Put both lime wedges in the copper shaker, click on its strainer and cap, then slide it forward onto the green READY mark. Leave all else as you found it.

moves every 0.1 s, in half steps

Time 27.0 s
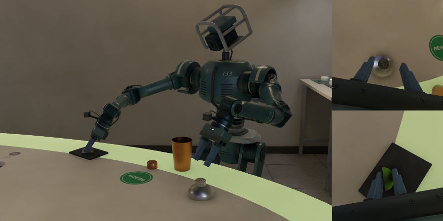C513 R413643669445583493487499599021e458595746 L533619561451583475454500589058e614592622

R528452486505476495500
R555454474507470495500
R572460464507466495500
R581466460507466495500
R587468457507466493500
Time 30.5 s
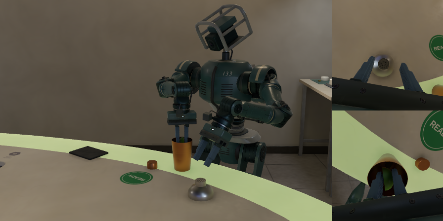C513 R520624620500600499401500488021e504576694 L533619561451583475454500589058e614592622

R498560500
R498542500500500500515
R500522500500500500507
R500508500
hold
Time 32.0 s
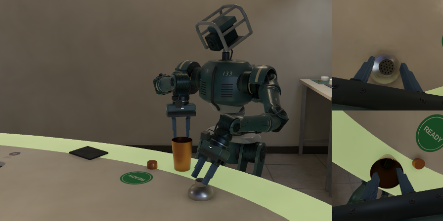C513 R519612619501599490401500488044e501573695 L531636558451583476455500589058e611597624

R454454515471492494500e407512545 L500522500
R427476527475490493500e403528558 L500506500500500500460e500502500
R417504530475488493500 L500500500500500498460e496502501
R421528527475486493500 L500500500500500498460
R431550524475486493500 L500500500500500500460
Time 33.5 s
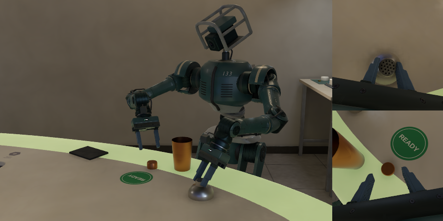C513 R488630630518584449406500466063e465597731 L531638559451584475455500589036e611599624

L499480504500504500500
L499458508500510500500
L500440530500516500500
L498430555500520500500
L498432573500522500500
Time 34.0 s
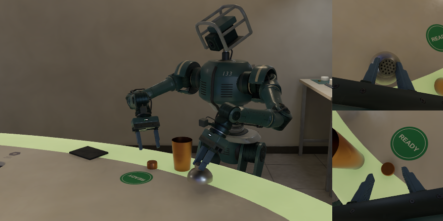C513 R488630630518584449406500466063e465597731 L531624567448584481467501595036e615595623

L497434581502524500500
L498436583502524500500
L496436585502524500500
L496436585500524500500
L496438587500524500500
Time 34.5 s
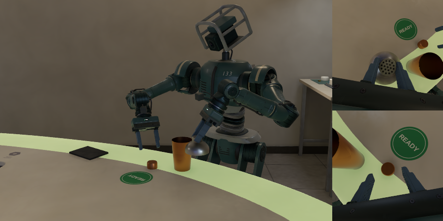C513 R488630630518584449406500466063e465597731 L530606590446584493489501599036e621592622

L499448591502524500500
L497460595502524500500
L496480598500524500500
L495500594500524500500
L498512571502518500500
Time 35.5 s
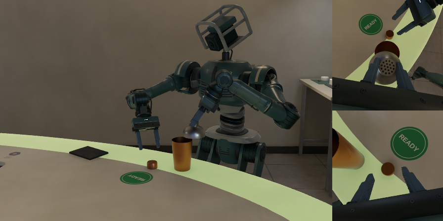C513 R488630630518584449406500466063e465597731 L529601620446584508515500599036e622594622

L474500504
L452500507
L449506507
L458510506
L474512504
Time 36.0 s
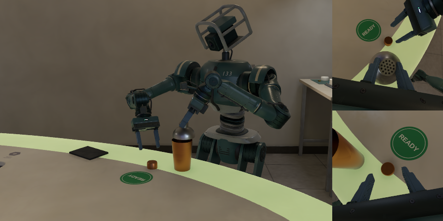C513 R487630630518584449406500467063e465597731 L518603621446584508515500599036e613594623

L488508502
L496510501
L500514500
L500516500
L500516500
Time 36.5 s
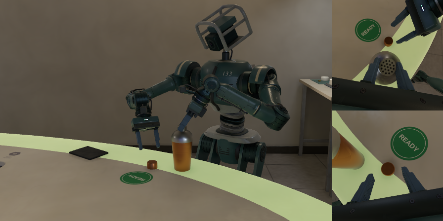C513 R488630630518584449406500466063e465597731 L517607621446584508514500599036e613595623

L500510500
hold
hold
hold
hold
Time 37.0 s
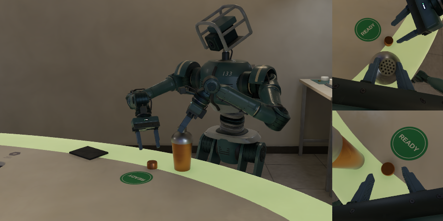C513 R488630630518584449406500466063e465597731 L518608621446584508514500599036e613596623

L500508500
L500516500
L500518500
L500518500
hold
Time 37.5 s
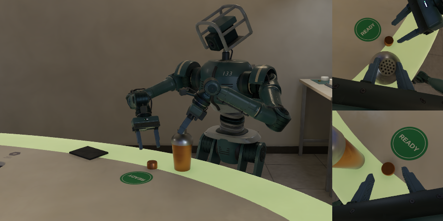C513 R488629630518584449406500466063e465597731 L518609621445583508514500599036e614597624

L500518500
hold
hold
L500520500
L500524500
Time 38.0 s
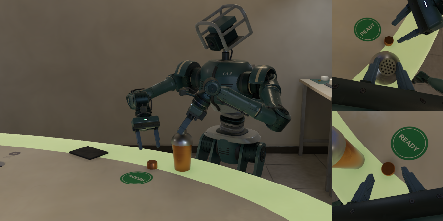C513 R488629630518584449406500466063e465597731 L518609621445583508515500599036e614597624

hold
hold
L500512500
L500500500
L500494500
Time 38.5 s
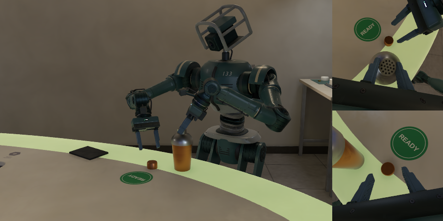C513 R487630630518584449406500467063e465597731 L517609621446583508514500599036e614597624

L502488500
R500498500498500500500 L500488500
hold
hold
hold
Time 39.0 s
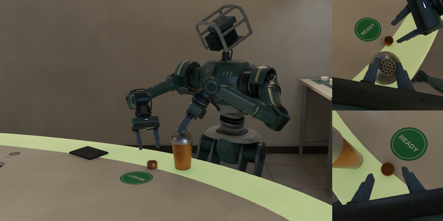C513 R487629630518584449406500467063e465597731 L517608621446584508514500599036e613596623

hold
L500504500
L500510500500500500522
hold
hold
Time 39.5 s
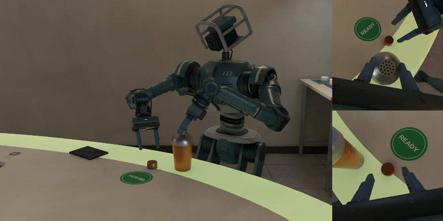C513 R487629630518584449406500467063e465597731 L517609621446584508515500599054e613597623

hold
R500504500 L502498500
R505516491 L506482499
R508530483 L514468500500500502540
R511548478 L535484501501496510540
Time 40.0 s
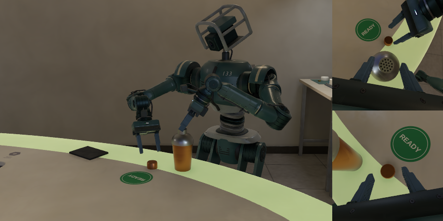C513 R489634628518584449406500466063e466599730 L520605621445583508514500599063e614595623

R513558476 L557510502501490520540
R510552482 L567534505502488526537
R505536489500500500460 L568550507502488530500
R499520496500500500460 L557564506500488530500
R500506500500500500460 L545572504500486530500
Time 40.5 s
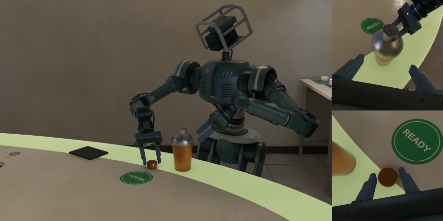C513 R490644624518584449406500466046e470603727 L537617623425566500502502600104e645605630

R498500500500500500460 L528574500502486528500
R498500500500500500460 L514572500502488526500
R500500500500500500490 L504560499501492520500
R500500500500500500490 L502542500500494514500
R500500500500500500490 L500520498
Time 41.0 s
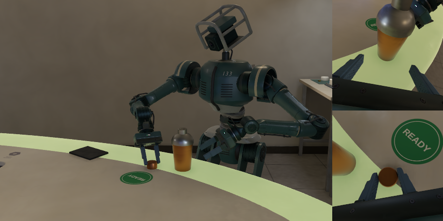C513 R490644624518584449406500466043e470603727 L540633623414550494493500600104e660611641

hold
hold
L500502500
hold
hold
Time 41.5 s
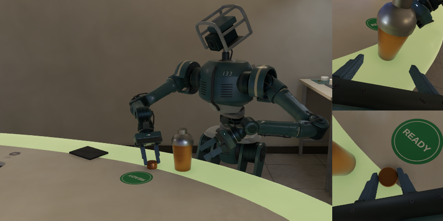C513 R490644624518584449406500466043e470603727 L540633623414550493493501600104e660612641

hold
hold
R504478501500496500500
R508452503500492500500
R512426502500488500500
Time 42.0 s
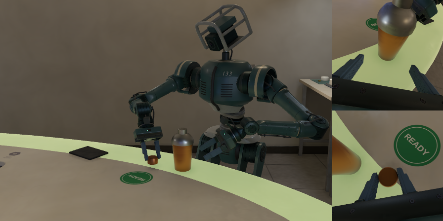C513 R491638625520584450407500463043e469601727 L540633623414550494493501600104e660612641

R519410503500484500500
R525400503500482500500
R529400504500480500500
R535400505500478500500
R543406506502478500500
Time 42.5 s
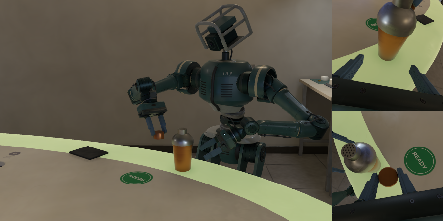C513 R499610626529584454416500446043e469589722 L540633623414550494493501600104e660612641

R555420506502480500500
R566438507500480500500
R562464507500484500500
R545486506500490500500
R525498503
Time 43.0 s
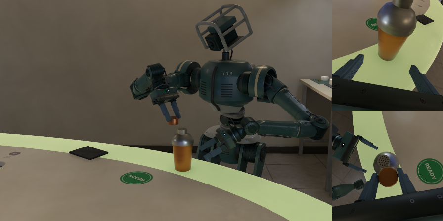C513 R513599627535584459424500435043e472582716 L540633623414550494493501600104e660612641

hold
R500500500
hold
hold
hold
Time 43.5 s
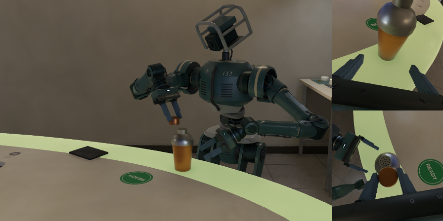C513 R514599627535584459424500435043e472582716 L540633623414550494493501600104e660612641

R518500483
R534502467
R535506465
R528508472
R518508483
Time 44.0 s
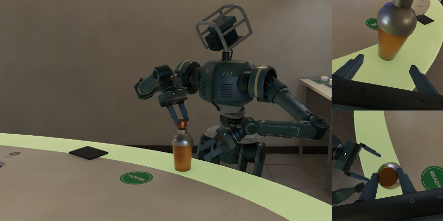C513 R521600620535584459424500435043e478580710 L540633623414550493493501600104e660612641

R509508493
R504512497
R500514498
R500514500
R500514500
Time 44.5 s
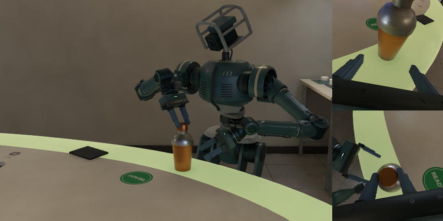C513 R522603620535584459424500435043e479582709 L540633623414550494493501600104e660612641

R500510500
hold
hold
hold
R500510500
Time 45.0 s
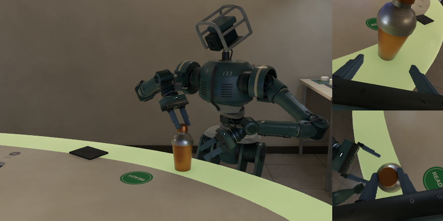C513 R522604620535584459424500435043e479583710 L540633623414550494493501600104e660612641

R500522500
R500526500
R500526500
R500528500
hold
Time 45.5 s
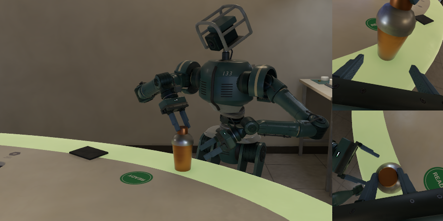C513 R522607620536583457424499435043e478585711 L540633623414550493493501600104e660612641

hold
hold
R500512500
R500502500
R500496500
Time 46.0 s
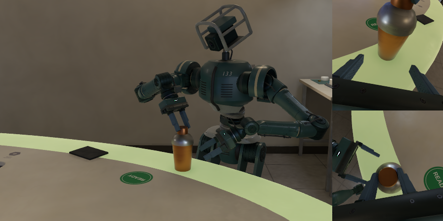C513 R522607620535584458424500435043e478584710 L540633623414550494493500600104e660612641

R500490500
R500488500
hold
hold
hold
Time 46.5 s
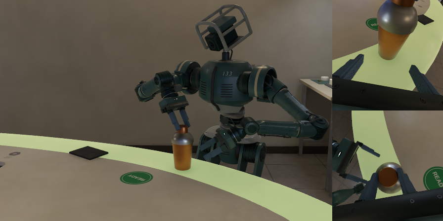C513 R522606619535584459424500435043e479583710 L540633623414550494493501600104e660612641

R500504500
R500510500500500500521
hold
hold
R500502502
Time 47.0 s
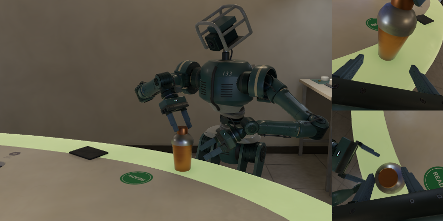C513 R522607619535584459424500435064e479584710 L540633623414550493493501600104e660612641

hold
hold
R498498500 L498500500
R497480505 L484506500
R492462511 L469512498
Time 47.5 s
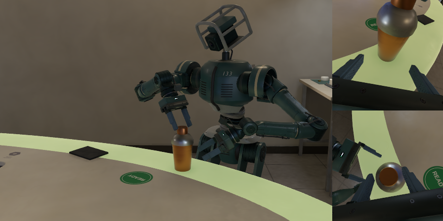C513 R522604620535584459424500435064e478583710 L537634623414550494493500600104e659613641

R477456534e478492519 L451516497
R460460558 L437518497
R450470572 L431518498
R447478578 L437512495
R447482580 L451508497
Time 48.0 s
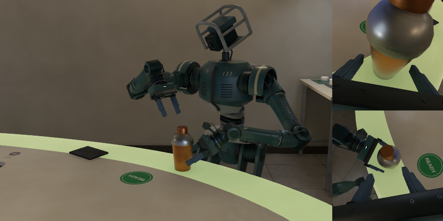C513 R509595637535584458424499435064e468582722 L521638622414550494493500600104e642622640

R450484574 L467504499
R464488558 L484502498
R475492540
R488496518
R497500505
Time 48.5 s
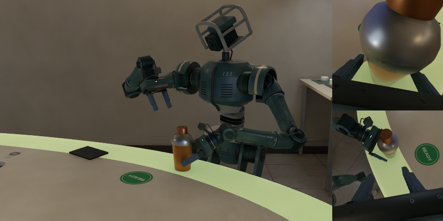C513 R502592649535584459424500435064e461583733 L518639621414550494493501600104e637624639

hold
L500500500500500502460
R500500500 L500500500500500502460
L500500500500500500460
L500500500500500500460
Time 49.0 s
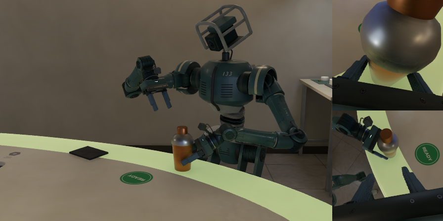C513 R502592649535584459424500435064e461583733 L518639621414550494493500600080e637624640

L500500500500500500460
L500500500502500500460
L500500500500500500490
L500502500500500500490
L500500500500500500490
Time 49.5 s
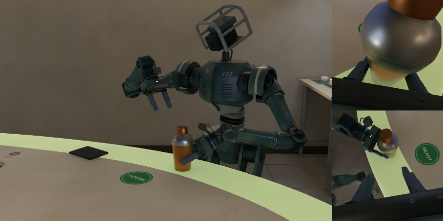C513 R502592649535584459424500435064e461583733 L518639621413550494493500600073e637624640

hold
hold
hold
hold
L487500494
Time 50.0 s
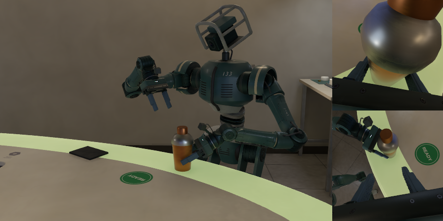C513 R502592649535584459424500435064e461583733 L517639621413550494493500600073e637624640

L470500486
L455500480
L446500477
L442500474
L441500472
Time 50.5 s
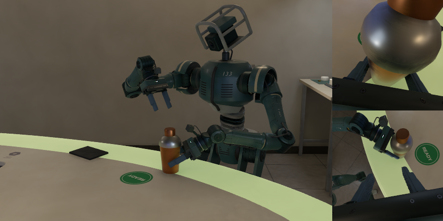C513 R502592649535584459424500435064e461583733 L504639615414550494493500600073e624624638

L441500472
L439500472
L439500472
L439500472
L441500472
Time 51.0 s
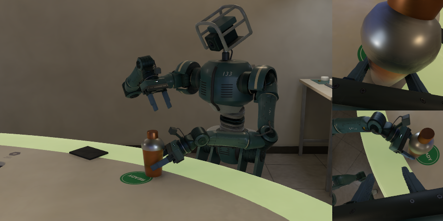C513 R502592649535584459424500435064e461583733 L487639607414550494493500600073e606621637

L441500472
L444500474
L448500477500498500500
L459498482
L472498486
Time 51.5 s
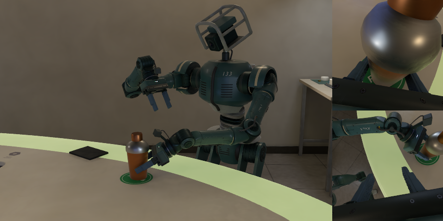C513 R502592649535584459424500435064e461583733 L474639601414550493492500600073e588614639

L487498492
hold
hold
L500498500
hold
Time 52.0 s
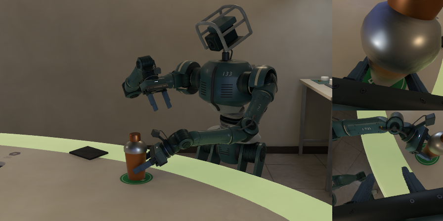C513 R502592649535584459424500435064e461583733 L472639600414550493492500600073e586612639

L500498500500500500515
hold
hold
hold
L512500500500500500517
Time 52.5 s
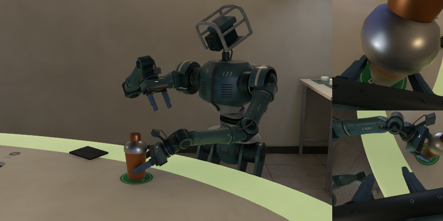C513 R502592649535584459424500435064e461583733 L473639601414550493492500600092e586612639

L535498501
L559490506
L582478507
L590466507
L588456508
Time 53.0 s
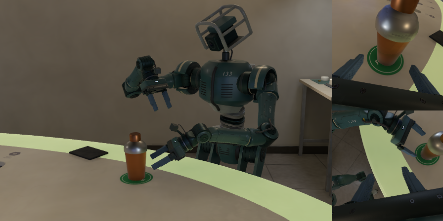C513 R502592649535584459424500435064e461583733 L492633602414550493492501600105e605617634

L574458508
L555468504
L533480503
hold
hold
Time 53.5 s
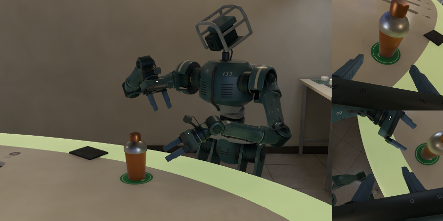C513 R502592649535584459424500435064e461583733 L502627603414550493492500600105e618616632

hold
hold
hold
hold
hold
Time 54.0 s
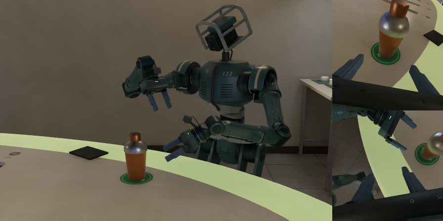C513 R502592649535584459424500435064e461583733 L502626603414550493492500600105e618616632

hold
hold
hold
hold
hold
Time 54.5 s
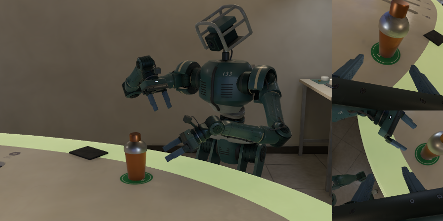C513 R502592649535584459424500435064e461583733 L502626603414550493492500600105e618616632

hold
hold
hold
hold
hold
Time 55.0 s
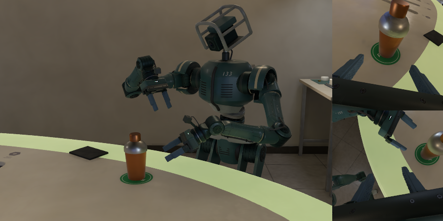C513 R502592649535584459424500435064e461583733 L502626603414550493492500600105e618616632

done
